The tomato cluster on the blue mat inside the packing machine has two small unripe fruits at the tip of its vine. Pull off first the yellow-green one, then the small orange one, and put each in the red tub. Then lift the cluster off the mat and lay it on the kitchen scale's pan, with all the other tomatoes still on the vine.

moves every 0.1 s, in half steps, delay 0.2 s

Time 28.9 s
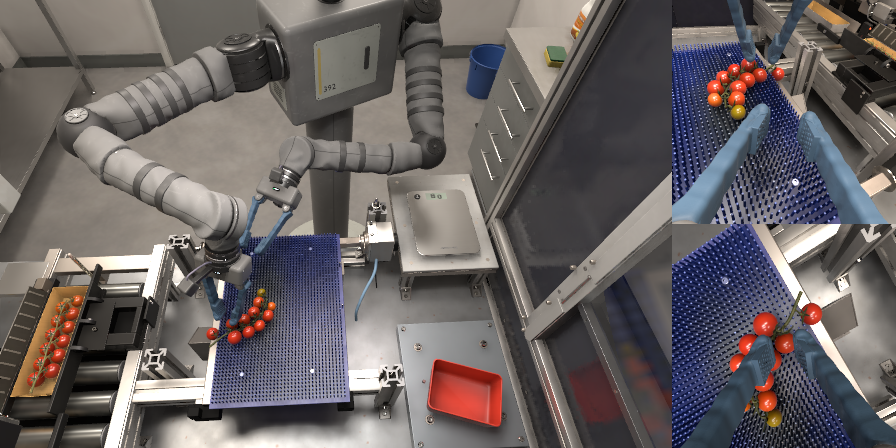C555 R442708330490593465404500528026e378639398 L449704372458536417411500545028e558692441

hold
hold
hold
R494502499504494495508
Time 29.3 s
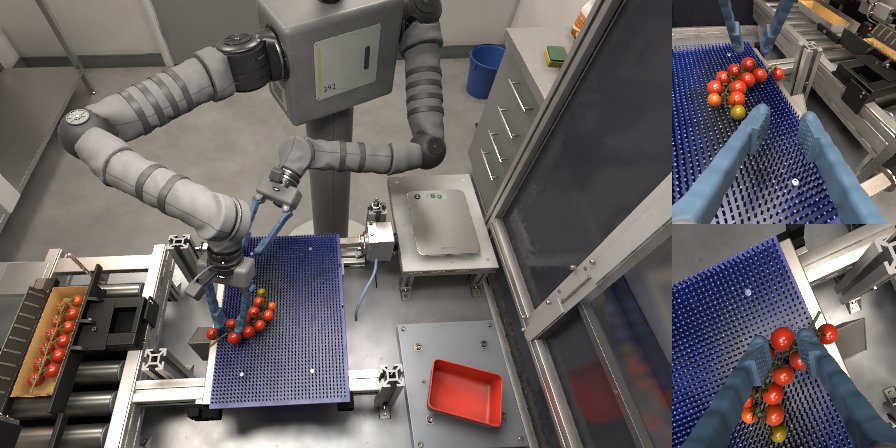C555 R443707327492591460402500521026e378640398 L448704372458536417411500546028e558692441

R488504501507490490500
R481508501514482482500
R477510502518476477500
R472510503521472475500
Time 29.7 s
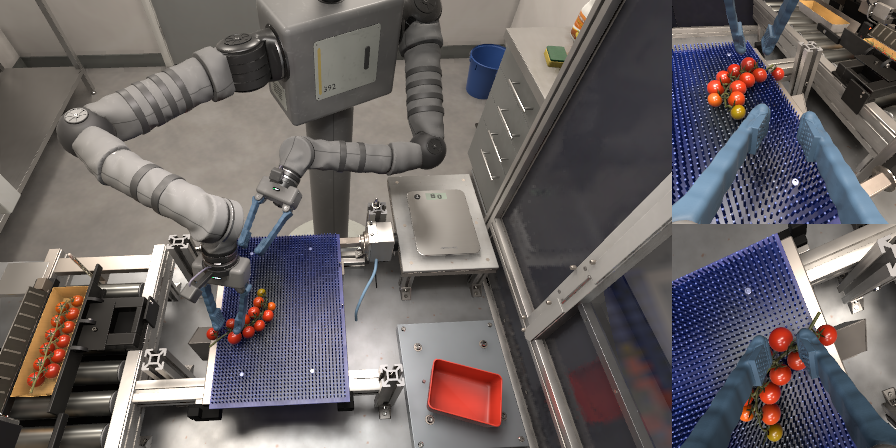C555 R442708327498593463401504516026e376640401 L448704372458536417411500546028e558692441

R471510504520472473500
R471510504520472473500
R472510503520472473500
R471510504520472473500
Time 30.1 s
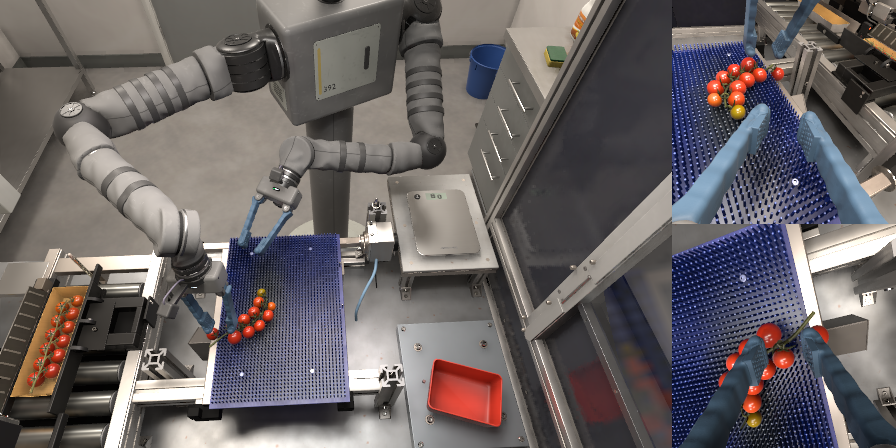C555 R437710328517596476402518501034e371642406 L449704372458536417411500546028e558692441

R472510503520472473500
R471510504520472473500
R471510504520472473500
R474510504520472473500
